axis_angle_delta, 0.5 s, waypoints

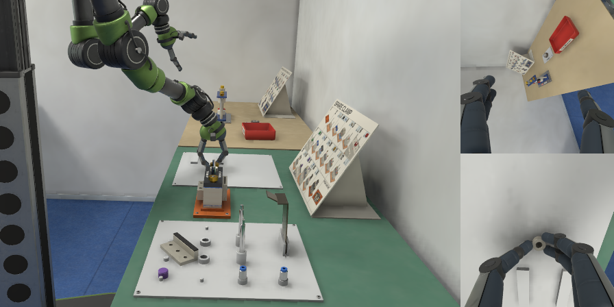R 492 72 832, 0 0 -100, -99 13 0, 14, tips 0 -15 145, 12 15 147, -12 17 146. L 469 491 1189, 71 50 -50, -41 -28 -87, 126, tips 0 75 145, 12 -74 147, -12 -74 147. Base. Camera 160 -1295 1282, 27 92 -28, 96 -27 4

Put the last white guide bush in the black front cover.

right position: -0.6 -2.7 3.9; rotation: -0.76 0.34 -0.55 1.8; gripper: 0.0; thumb: 0.0 0.7 -0.4; index: 0.0 -0.7 -0.3; middle: 0.0 -0.6 -0.3
left position: 0.0 0.0 0.0; rotation: 0.94 -0.34 0.01 0.1
base: 0.0 0.0 0.0
